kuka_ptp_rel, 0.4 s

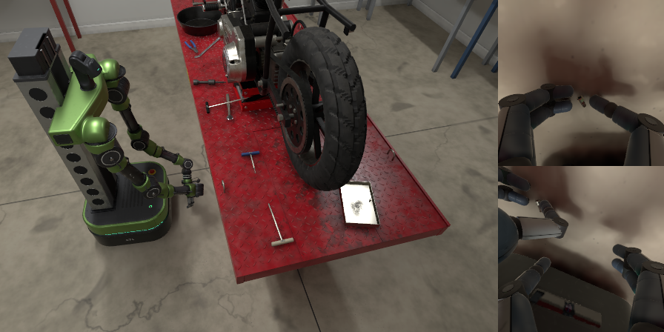R joints -25 13 44 51 -82 70, 335 21 72, -29 8 -95, 47 -86 -21, 92, tips 0 -55 146, 12 54 147, -12 54 147. L joints -5 0 53 46 -62 65, 364 128 8, 0 0 -100, -7 -100 0, 21, tips 0 20 129, 12 -18 131, -12 -18 131. Torso joints 101. Base. Camera 517 -1300 1906, 12 64 -76, 99 -16 2

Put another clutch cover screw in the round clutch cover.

R: GRIP(92.6)
L: PTP_REL {A1 -0.02, A2 0.29, A3 -0.73, A4 0.19, A5 0.31, A6 -0.36}
L: GRIP(21.1)
